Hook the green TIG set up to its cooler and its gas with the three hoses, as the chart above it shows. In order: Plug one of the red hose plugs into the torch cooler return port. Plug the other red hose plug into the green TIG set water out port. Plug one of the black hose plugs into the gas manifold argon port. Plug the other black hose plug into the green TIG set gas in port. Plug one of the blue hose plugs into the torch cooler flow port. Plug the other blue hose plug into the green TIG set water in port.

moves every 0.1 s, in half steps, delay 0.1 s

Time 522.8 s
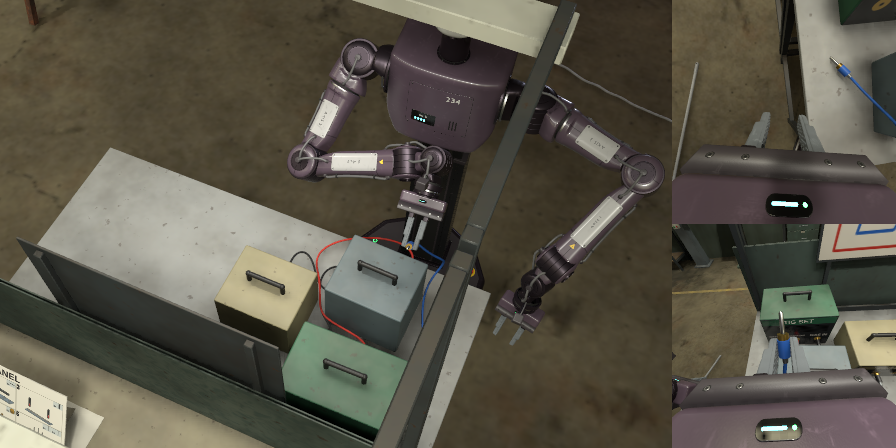C557 R548906496470556423407500536016e487912566 L612974466477594474417495556039e680868521

L444516492506482500500
L445516494506482500503
L446520497508482497500
L446520497508480497500
L448520501506480500496e442514467
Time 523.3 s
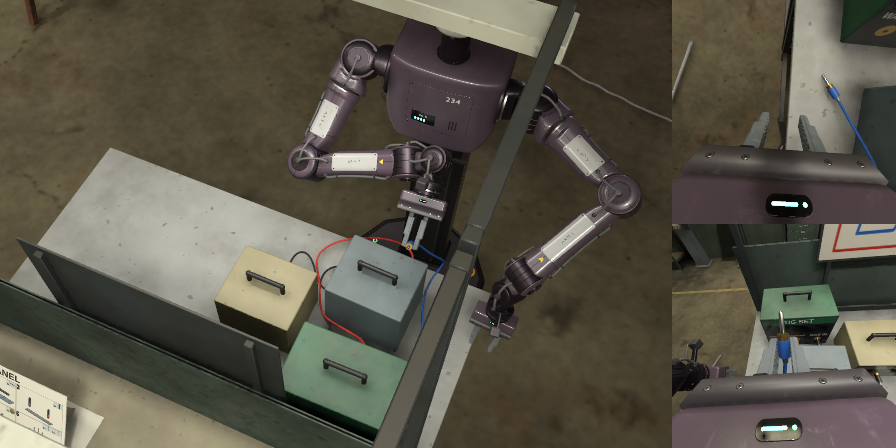C557 R548906496470556423407500536016e487912566 L597980463482596478408493540042e665872509

L448516503505482502500
L446520504505482502500
L444524504505480502506
L442526505504480501500
L440526504503482501500e435524484
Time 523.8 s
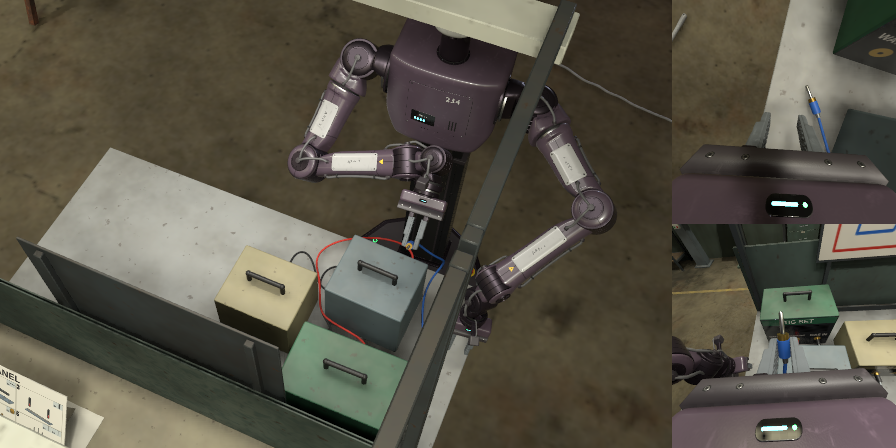C557 R548906496470556423407500536016e487912566 L582987463485597480403489521038e650878503

L441524506503482503500
L444524509505482502500
L456520509503486501500
L471514508501490502500
L487508506
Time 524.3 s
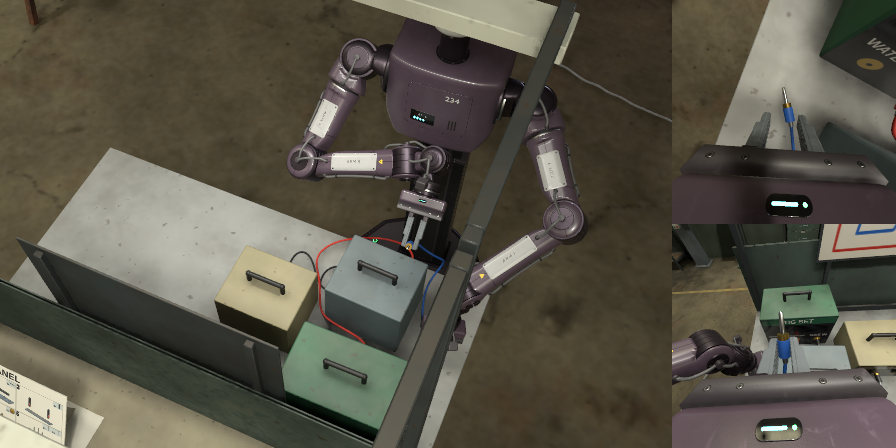C557 R548906496470556423407500536016e487911566 L569993465486597481401487507038e638884501

L497500503500498500500
hold
hold
L494516502499496498496
L490532501498492494493
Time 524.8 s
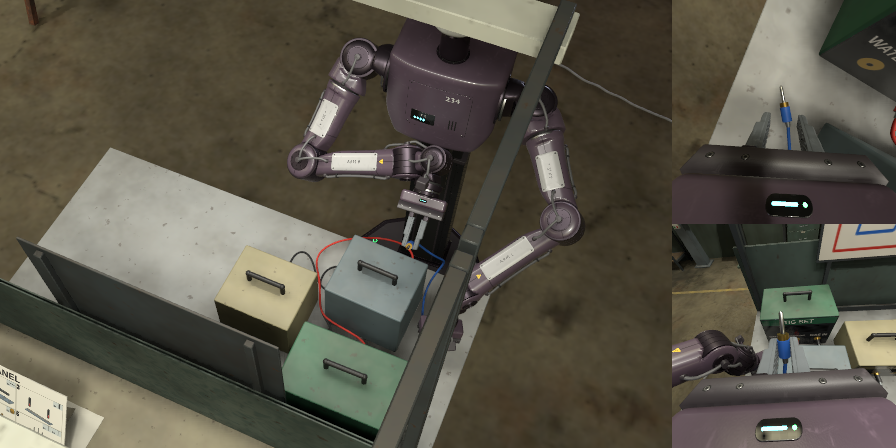C557 R548906496470556423407500536016e487911566 L568995465487597480401487505038e636885502

L489540499498490494500e454524503
L490534497496492495504
L496520501497496497500
hold
hold
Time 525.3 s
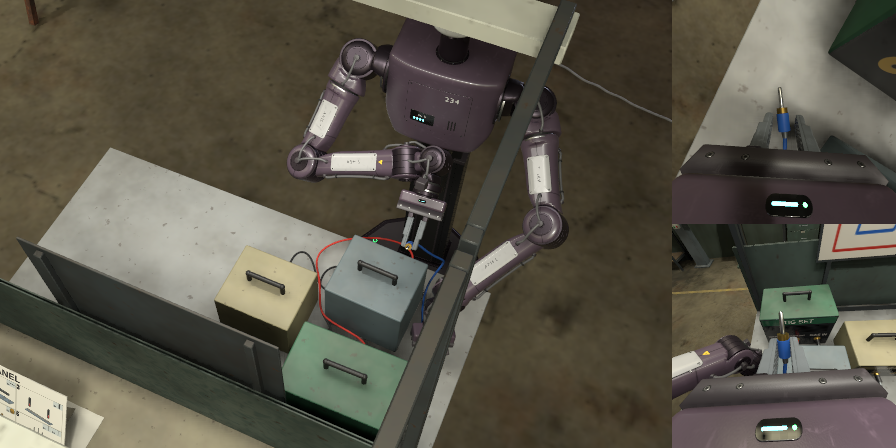C557 R548906496471556423407500536016e487912566 L566999464492597478400491499031e629890502

L501498502
hold
hold
hold
hold
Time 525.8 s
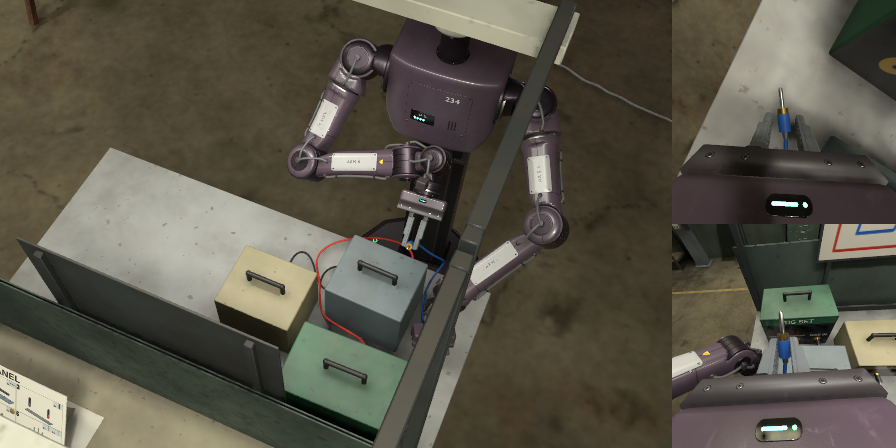C557 R548906496471556423407500536016e487912566 L566999464492597478400491499031e629890502

hold
hold
hold
L501498502
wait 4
L499502503
L499504504
L499504504
L501502504
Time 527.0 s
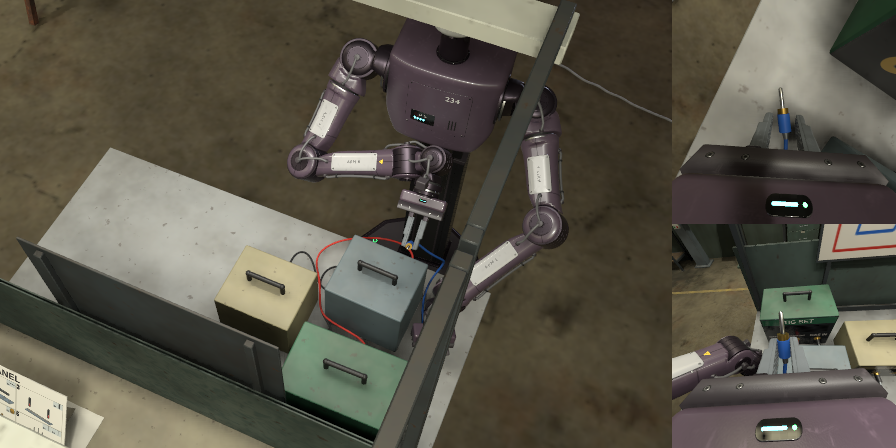C557 R548906496471556423407500536016e487912566 L566999464492597478400491499031e628890502

L501502504
L501502502
L499504503
L499498503
hold
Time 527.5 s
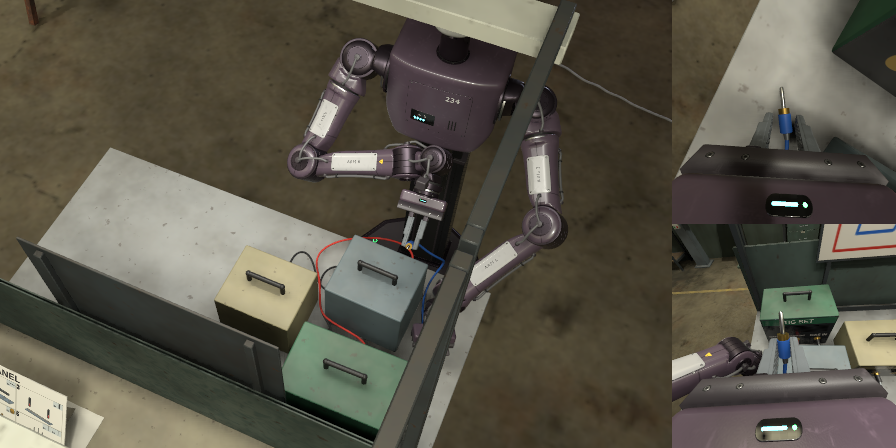C557 R548906496471556423407500536016e487912566 L567999464492597478400491499031e628891503

hold
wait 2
L501498502
L501498502500500500469
hold
hold
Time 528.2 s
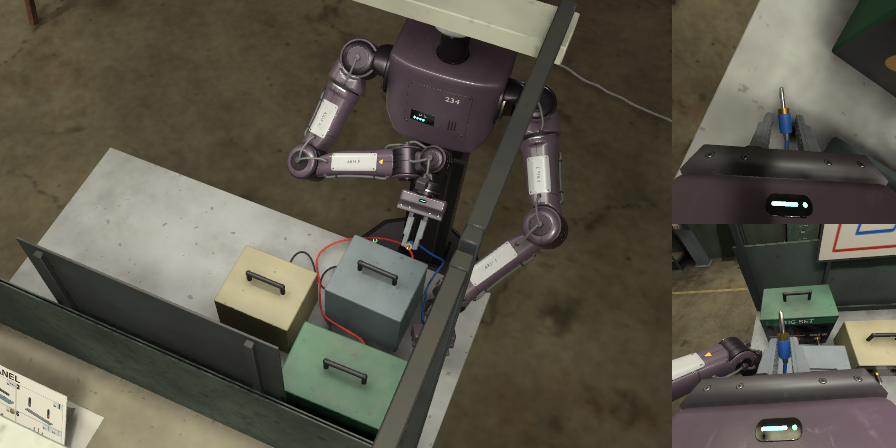C557 R548906496471556423407500536016e487912566 L567999464492597478400491499031e628891503

hold
hold
hold
hold
hold
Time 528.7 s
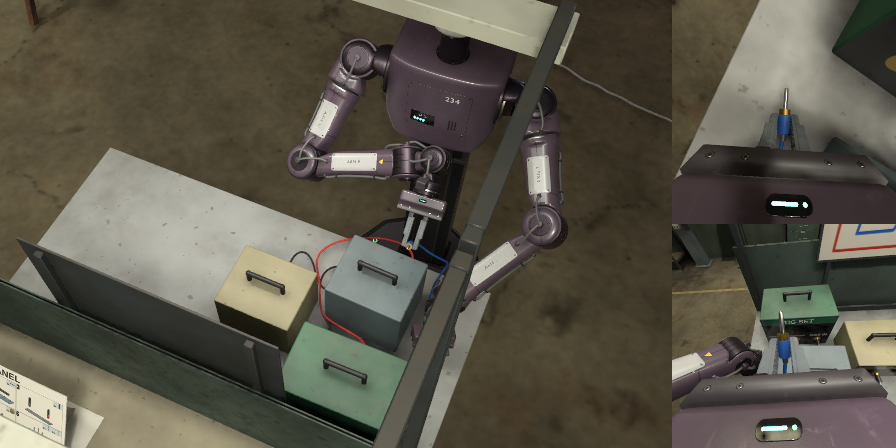C557 R548906496471556423407500536016e487912566 L567999464492597478400491499016e628891503

hold
R497512510504500499500 L503484501
R494528515509500497500 L504470501
R497540522515500495500 L504466501499500503500
R497548528518500492500 L503468503499502504500
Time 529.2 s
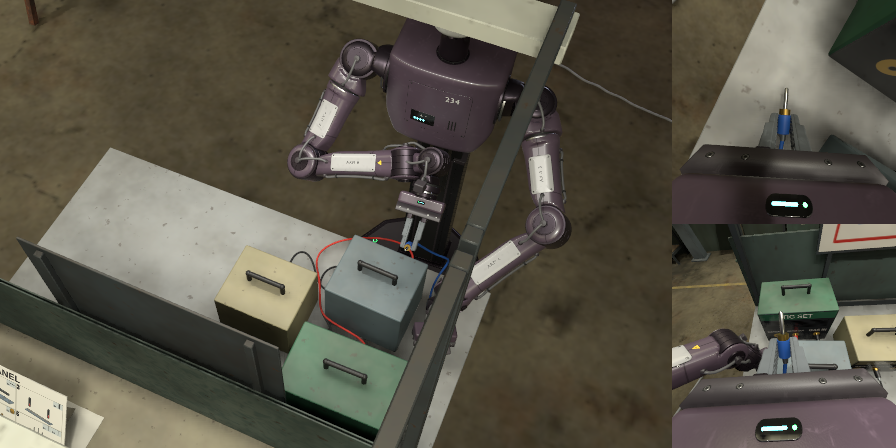C557 R547911498472562427407500536016e487916570 L567999464491597478400491499016e631888502

R497552528518500492500 L504474505499506509500
R495554529519502494500 L505480509498510511500
R496552533521502493500 L507484514496510514500
R495548535521500493500 L508486518497510516500
R498542537519500494500 L510490522497512516500
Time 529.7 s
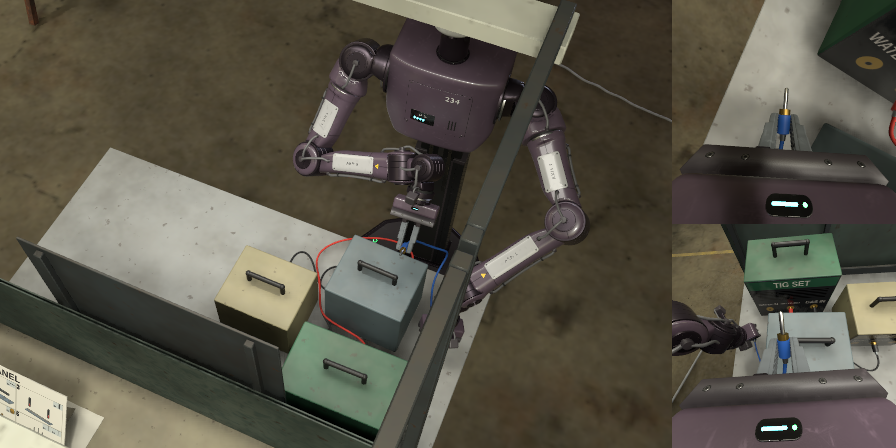C557 R546926506477577440407500536016e491925581 L569994466478595477402480508016e643885503

R499540540517500494500 L508490525498512513500
R500538544514502493500 L507490525498510513500e535492509
R501536546513502494500 L505492526497510516500
R503532552513502495500 L505494526497510516500
R504530556513502495500 L505494526498510513500
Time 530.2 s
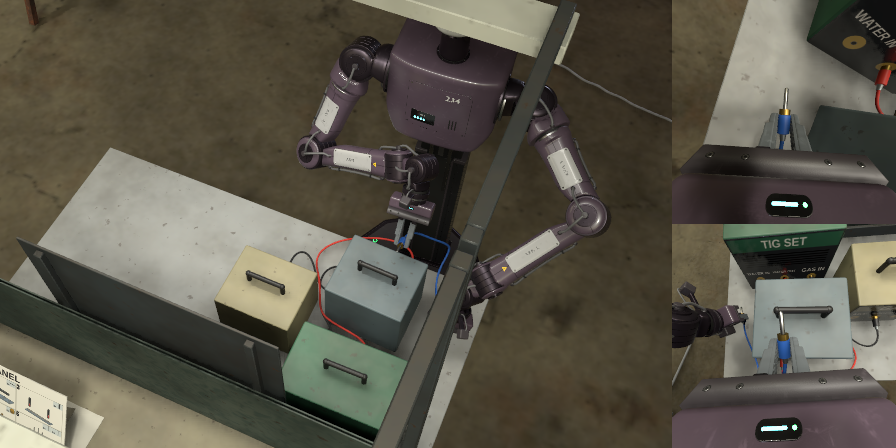C557 R547936518481586452407500537016e492930591 L571993473463590477408466518016e655884506

R505528558513502495500 L504496524499510515500
R503526558513502495500 L502498525500508517500
R502526554511502494500 L501496523501506516500
R500528549511502494500 L501494523501506516500
R495532542511502496500 L498496524501506516500
